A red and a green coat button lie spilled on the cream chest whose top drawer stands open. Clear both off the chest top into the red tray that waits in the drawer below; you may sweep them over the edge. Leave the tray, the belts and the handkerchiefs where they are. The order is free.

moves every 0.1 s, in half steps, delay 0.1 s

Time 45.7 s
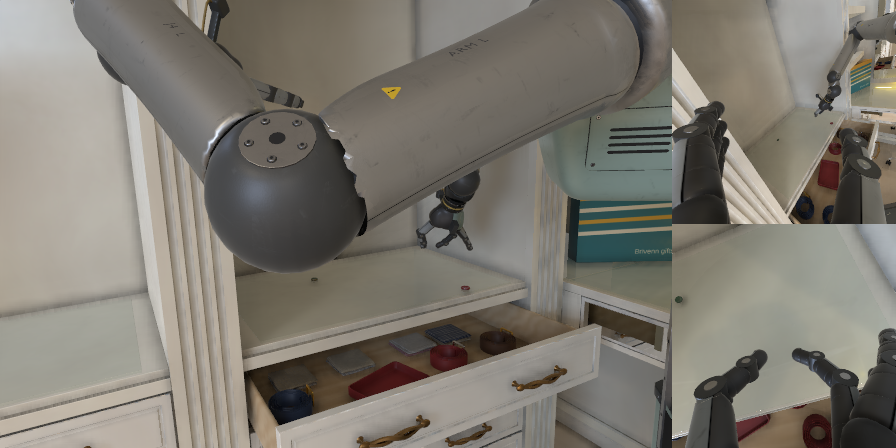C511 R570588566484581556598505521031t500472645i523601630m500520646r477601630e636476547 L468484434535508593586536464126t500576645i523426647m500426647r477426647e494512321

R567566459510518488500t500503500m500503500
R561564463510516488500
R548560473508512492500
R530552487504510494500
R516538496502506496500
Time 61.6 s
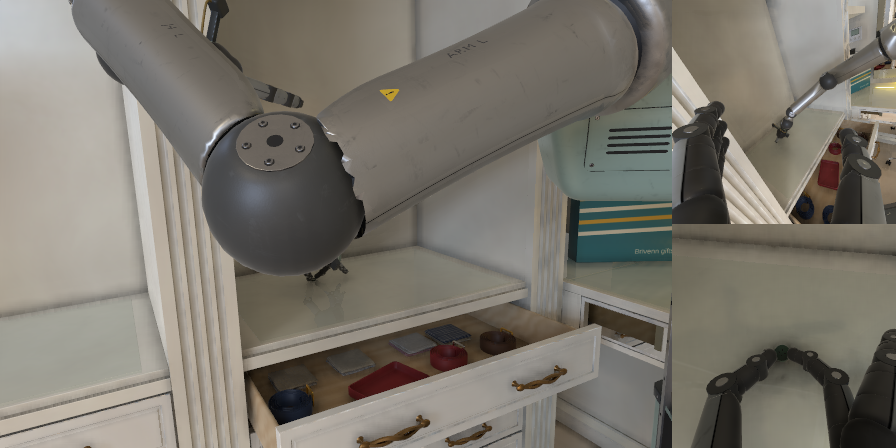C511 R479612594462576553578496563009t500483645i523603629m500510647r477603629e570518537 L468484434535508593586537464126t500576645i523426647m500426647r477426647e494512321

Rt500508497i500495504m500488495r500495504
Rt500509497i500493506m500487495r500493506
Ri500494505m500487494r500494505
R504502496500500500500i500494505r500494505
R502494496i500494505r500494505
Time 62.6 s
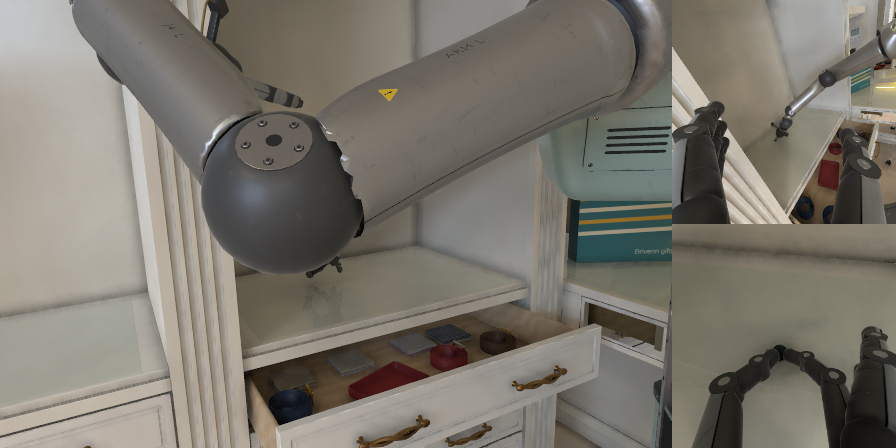C511 R477606590461575553578496563004t500485645i523589640m500507646r477589640e573512540 L468484435535508593586536464126t500576645i523426647m500426647r477426647e494513321

R511454412502498510500i500501499m500496498r500501499
R520462402502498510500t500504499i500498501m500494498r500498501
R526470400502498510500t500505498i500496502m500493497r500496502
R528476398502498510500i500495503m500492496r500495503
R532480399502498510500t500506497i500494503m500491495r500494503
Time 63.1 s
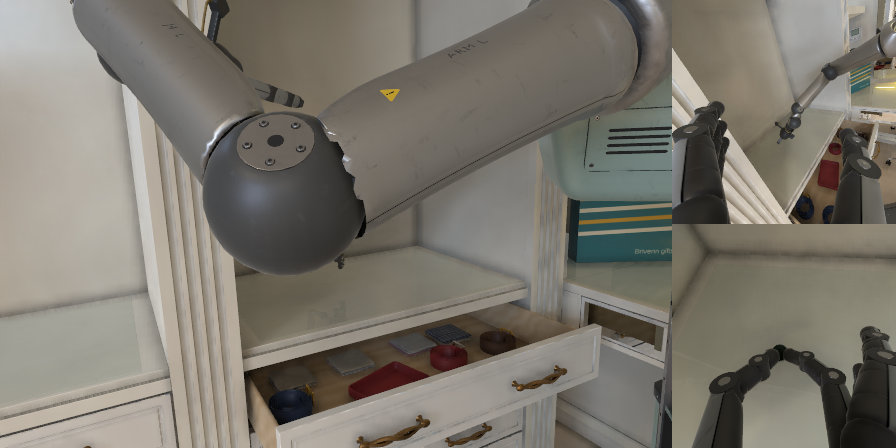C511 R481596565454571553577502564003t500486645i523587641m500507646r477587641e584509546 L468484434535508593586537464126t500576645i523426647m500426647r477426647e494512321

R536484399502498510500t500507497i500494503m500489495r500494503
R540490397500498508500
R542492399500500506500i500496502r500496502
R544496401502500504500
R546504401
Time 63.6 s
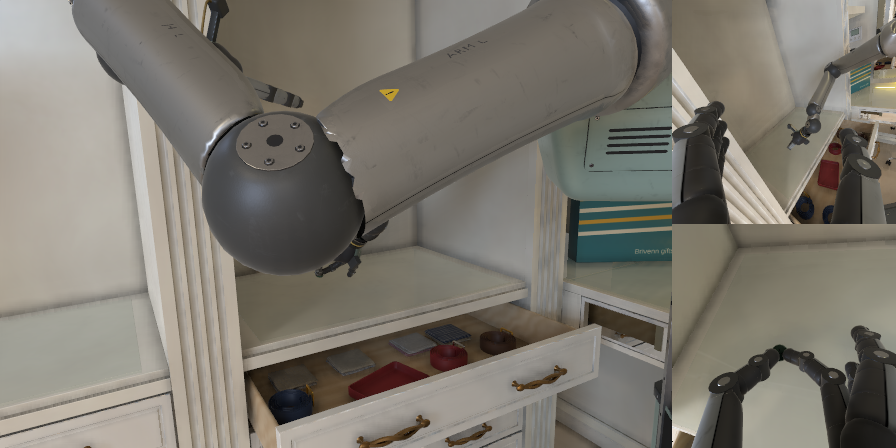C511 R491593537448567553576507565003t500485645i523580644m500506646r477580644e588511546 L468484434535508593586536464126t500576645i523426647m500426647r477426647e494512321

R546510405498506500500
R550516407496514496500
R553526413494520494500
R559538421494524492500
R563550433494528490500
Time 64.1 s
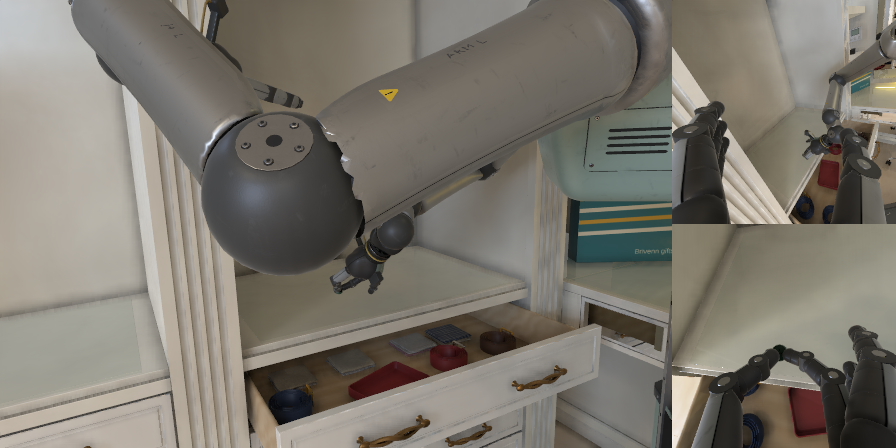C511 R504598512456570556582507556003t500485645i523579645m500506646r477579645e592533534 L468484434535508593586536464126t500576645i523426647m500426647r477426647e494512321

R561560443494530488500e519576434
R559572455494530486500t500506498i500499500m500492496r500499500
R555580469494528484500m500493497
R550590483494528484500t500503499i500502499m500497499r500502499
R542594493494526486500i500506497r500506497
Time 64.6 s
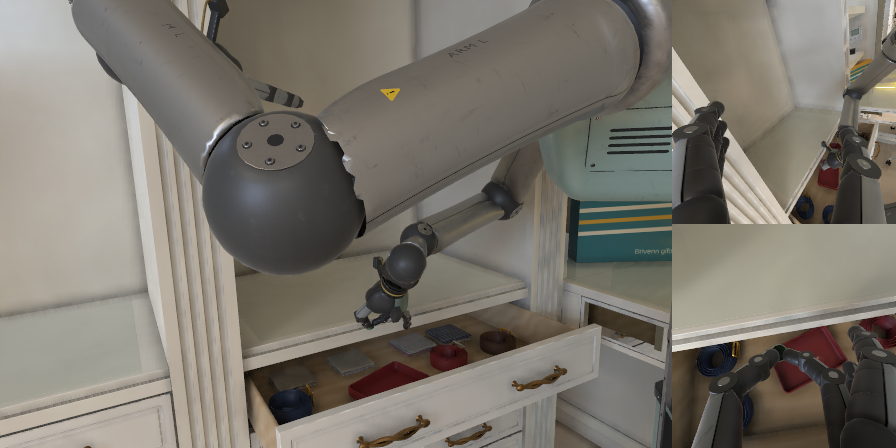C511 R519615500479577561594499535003t500485645i523578645m500506646r477578645e596548520 L468484434535508593586536464126t500576645i523426647m500426647r477426647e494512321

R534594503496524486500i500507497r500507497
R524588508496520488500i500506497m500496498r500506497
R514574510496514492500t500504498m500494497
R506554510498510496500t500505498i500499500m500493497r500499500
R502528506t500506498i500496502m500492496r500496502
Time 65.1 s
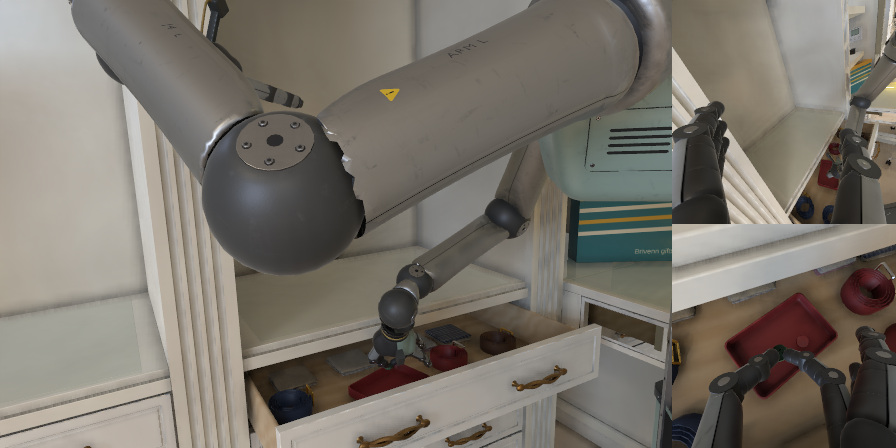C511 R527640501501580560598488514003t500485645i523585641m500506646r477585641e594556509 L468484434535508593586536464126t500576645i523426647m500426647r477426647e494512321

Ri500495503m500491496r500495503
Ri500495502m500492496r500495502
Rt500503499i500498501m500496498r500498501
R500502502i500503498r500503498
R496518506498500498500i500506497r500506497
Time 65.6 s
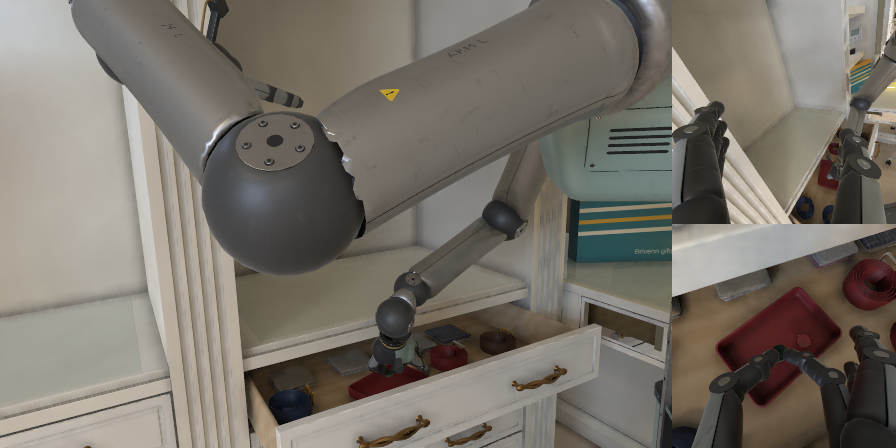C511 R527642501502580560598488513003t500485645i523579644m500506646r477579644e593556508 L468484434535508593586537464126t500576645i523426647m500426647r477426647e494512321

R492534508i500506497r500506497
R492542508i500505498r500505498
R494542506
R496534506t500504499i500501500m500495498r500501500
R500524502t500504498i500498501m500494497r500498501
